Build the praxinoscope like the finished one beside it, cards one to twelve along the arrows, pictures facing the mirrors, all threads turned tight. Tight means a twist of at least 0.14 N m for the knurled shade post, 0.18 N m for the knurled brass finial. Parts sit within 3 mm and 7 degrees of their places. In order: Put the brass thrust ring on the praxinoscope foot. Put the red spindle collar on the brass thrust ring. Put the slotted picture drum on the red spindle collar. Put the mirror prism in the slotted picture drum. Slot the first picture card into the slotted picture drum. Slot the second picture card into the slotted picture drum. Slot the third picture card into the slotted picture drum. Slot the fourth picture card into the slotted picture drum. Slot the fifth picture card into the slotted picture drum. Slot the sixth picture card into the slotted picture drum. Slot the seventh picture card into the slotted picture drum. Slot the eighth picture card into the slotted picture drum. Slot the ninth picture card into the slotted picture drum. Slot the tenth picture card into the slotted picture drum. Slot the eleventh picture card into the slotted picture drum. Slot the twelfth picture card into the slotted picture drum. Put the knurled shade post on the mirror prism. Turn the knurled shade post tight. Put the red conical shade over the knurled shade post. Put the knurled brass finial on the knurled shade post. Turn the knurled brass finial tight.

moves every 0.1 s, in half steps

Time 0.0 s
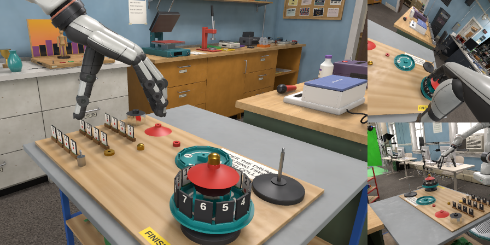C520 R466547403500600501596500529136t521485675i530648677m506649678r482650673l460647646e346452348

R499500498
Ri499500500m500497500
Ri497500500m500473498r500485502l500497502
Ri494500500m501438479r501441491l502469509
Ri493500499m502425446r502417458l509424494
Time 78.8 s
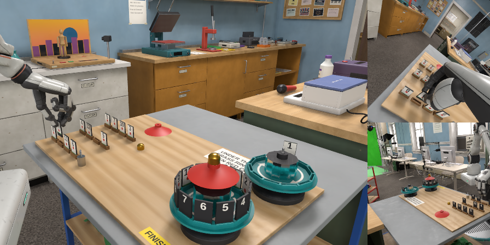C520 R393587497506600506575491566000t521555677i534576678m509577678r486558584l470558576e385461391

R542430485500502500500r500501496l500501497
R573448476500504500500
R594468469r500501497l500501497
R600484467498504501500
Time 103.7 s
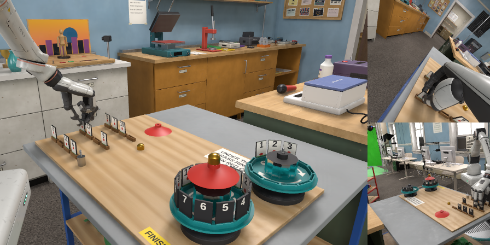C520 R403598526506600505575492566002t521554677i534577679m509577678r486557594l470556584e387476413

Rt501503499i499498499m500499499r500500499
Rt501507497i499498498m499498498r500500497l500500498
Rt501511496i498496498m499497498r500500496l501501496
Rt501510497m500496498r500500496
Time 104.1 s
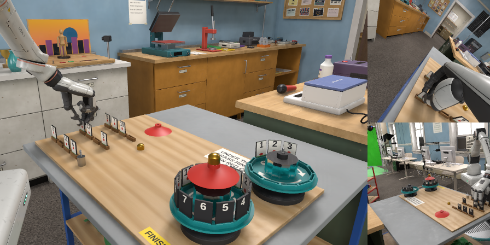C520 R403598526506600505575492566000t521555676i534577678m509577678r486557591l470556582e387476413

R501488497i499495498r500500496l501501496
R501470497r500500496l501501497
R502448499r500501496l501501497
R502430499r500501496l500501497
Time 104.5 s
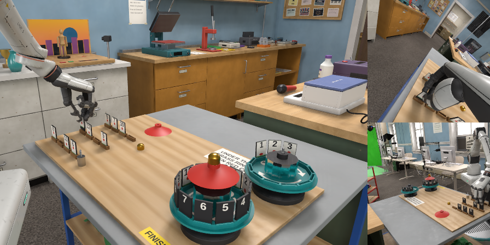C520 R403592526506600506575492566000t521556676i534576678m509577678r486557586l470557578e388474410

R516422492500502500500
R545434474r499501496l500501497
R575452462498504501500
R592472455r499501497l500501497
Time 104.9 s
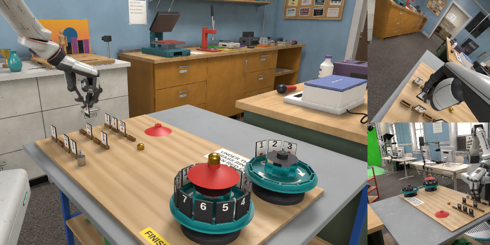C520 R413578521506600505576492565000t521556676i534576678m509577678r486559582l470559574e392467402

R595484453500504500500
R598488450r500502498
R594488452500504500500
R596488451499506498500
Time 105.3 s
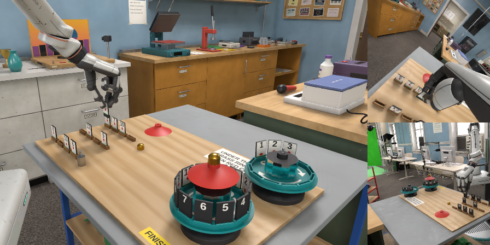C520 R434575511505600505577492563000t521556676i534576678m509577678r486560579l469559572e399462394

R594486452499506498500
R596486451
R596486451500504500500
R596488451
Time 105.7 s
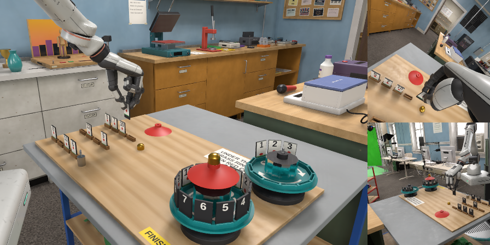C520 R455573500505600505579493560000t521556676i534576678m509577678r486560579l469559572e404459387

R596488451499504498500
R595486449499506498500
R596486451
R596486451499504498500
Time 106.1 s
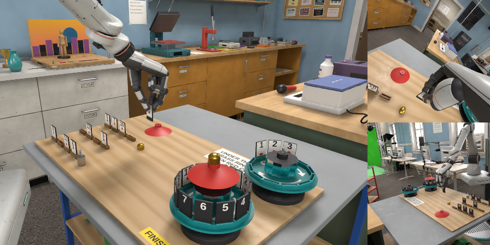C520 R476571490505600504581493558000t521556676i534576678m509577678r486560579l469559572e409458382

R594486452499506498500
R596486451
R595486449502504499500
R596486451502504499500
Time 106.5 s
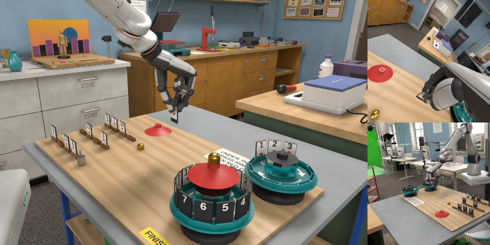C520 R497568479505600504583493556000t521556676i534576678m509577678r486560579l469559572e415458380

R596486451499506498500
R598486450
R595486449501504497500
R593486450501504497500
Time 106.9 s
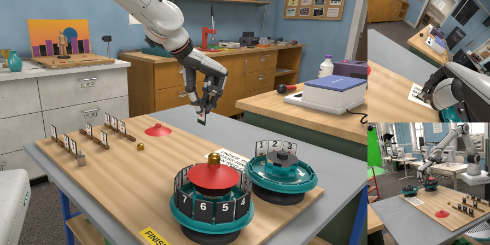C520 R519566469505600504584493553000t521556676i534576678m509577678r486560579l469559572e423460379

R593486450499504498500
R593486450499504498500
R595486449501506497500
R595486449501506497500
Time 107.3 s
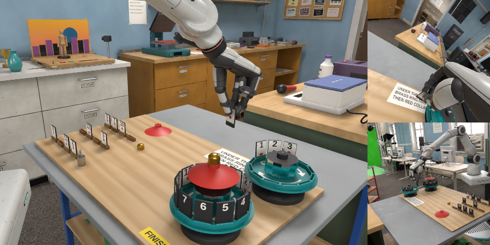C520 R540563458505600504586493550000t521556676i534576678m509577678r486560579l469559572e432464379

R597486448499504498500
R596486451499504498500
R592486452501504497500
R593486450501504497500
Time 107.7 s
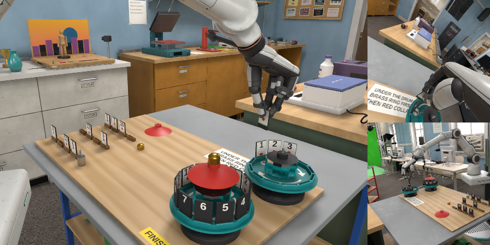C520 R561561448505600503587494548000t521556676i534576678m509577678r486560579l469559572e444471378

R593490450501506497500
R593498450501506497500
R577520458
R551556472501504497500
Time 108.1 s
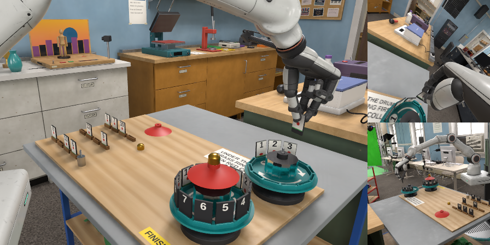C520 R581561438505600503589494546000t521556676i534576678m509577678r486560579l469559572e456481377

R525578487
R507572496
R499554498
R496534500i499496499m499495498r499501500
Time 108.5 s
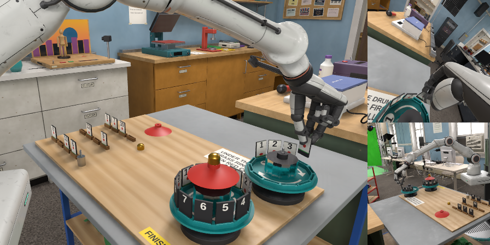C520 R585576436506600503589493544000t521556676i534576678m509577678r486560579l469559572e461487378

R496518500
R497508499
R497504499
R497502499
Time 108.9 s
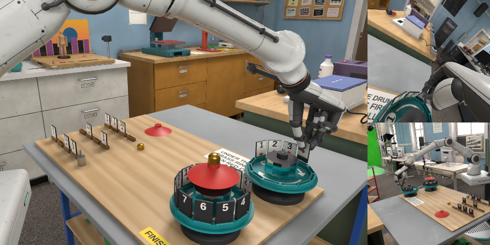C520 R585579436507600503589493544000t521556676i534577678m509577678r485561580l469559572e461488378

hold
hold
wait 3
R496498497
hold
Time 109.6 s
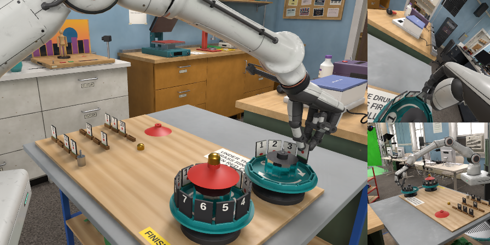C520 R584580436507600503589493544000t521556676i534577678m509577678r485561580l469559572e461487378

hold
hold
R501502497
R501510497501498502500
R501516497
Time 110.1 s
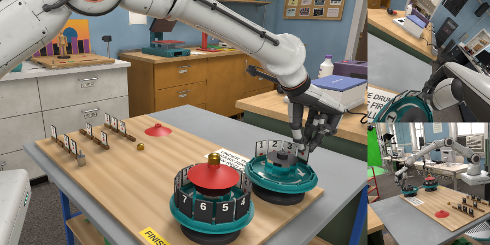C520 R585582436506600504589493545000t521556676i534577678m509577678r485561580l469559572e462488378

R499518498500498500500
R492510506500486500500
R488502515500472500500
R486498516502466499500
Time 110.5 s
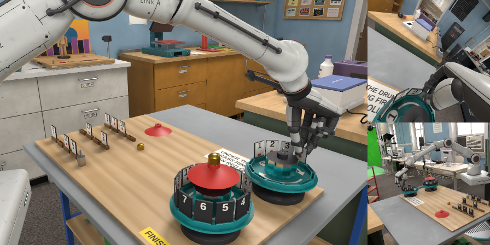C520 R583584438506600504582493557000t521556676i534577678m509576678r485561580l469559572e463490378

R484500517502466499500
R482498518503466501500
R481498516501464502500
R482498514501466502500
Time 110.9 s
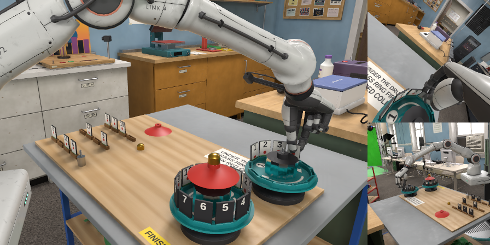C520 R580584442505600505564493576000t521556676i534577678m509576678r485561580l469559572e465493377

R481498512503468501500
R488498506503480501500
hold
hold
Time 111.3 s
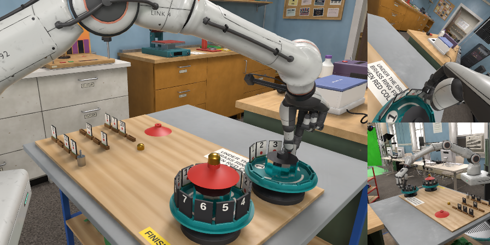C520 R578584444504600506554493584000t521556676i534577678m509576678r485561580l469559572e467496377

hold
Rt500505499i500498499m500498499
Rt500501500i500499500m500499500
Rt500499500i500501500m500501500
Rt500498500i500502500m500502500
Ri500503500m500503500
Rt500497500i500503500m500503500
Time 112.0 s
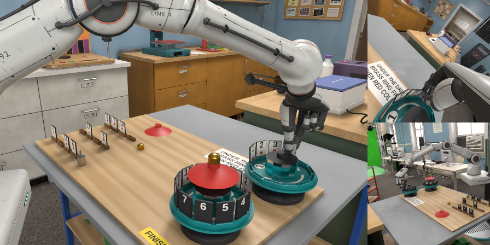C520 R578584444504600506555493583004t521553677i534579678m509579678r485561580l469559572e467496377

Rt500495500i500507500m500506500r500497504l501498504
Rr501495505l500498505
Ri500504500r500498508l501498508
Rr500499505l501499506
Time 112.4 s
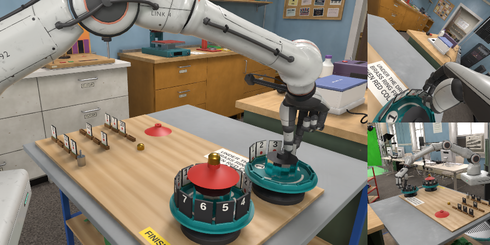C520 R578584444504600506555493583015t521548677i534585678m509585678r486557585l469557578e467496377

Rr500499504l500500504
Rr500500503l500500502
Rr500500503l501500502
Rr500500503l501500502
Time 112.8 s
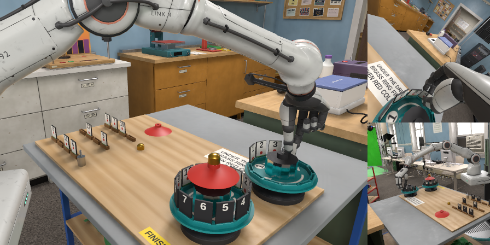C520 R578584444504600506555493583015t521548677i534586678m509585678r486557591l469556582e467496377

R497480499r500500503l501499502
R497448499r500501502
R482434509500502500500
R453448526
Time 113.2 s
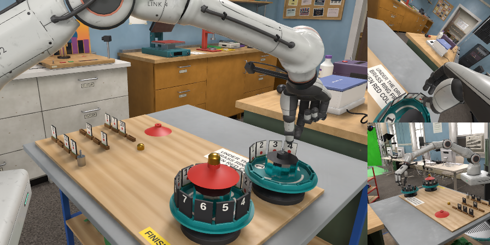C520 R577575445504600507555492583015t521548677i534586678m509585678r486557593l470556584e465492376

R428474544498504501500
R416492552
R411506555500504500500
R408510556500504500500
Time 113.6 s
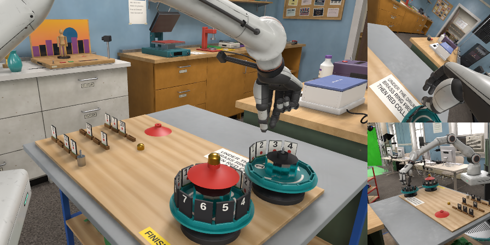C520 R560573456504600506558493581015t521548677i534586678m509585678r486557594l470556584e453480379

R408508556500504500500
R411506555500504500500
R409508556
R411506555500502500500
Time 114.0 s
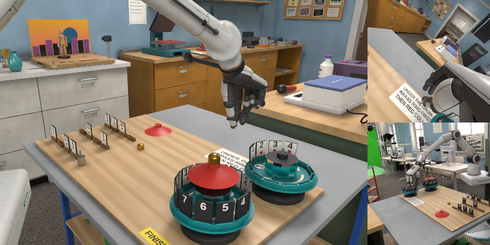C520 R540575468505600506560492579015t521548677i534586678m509585678r486557594l470556584e442472383

R409506556501504502500
R411506555501504502500
R411508555500504500500
R409508556500504500500
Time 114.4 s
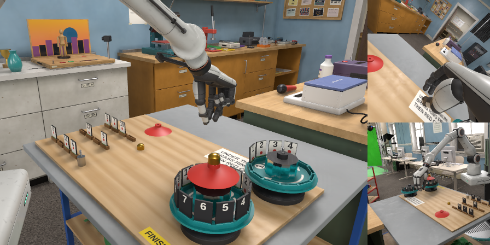C520 R520577481505600506563492577016t521548677i534586678m509585678r486557594l470556584e433468387

R411506555501504502500
R409506556501504502500
R409506556500504500500
R408508556500504500500
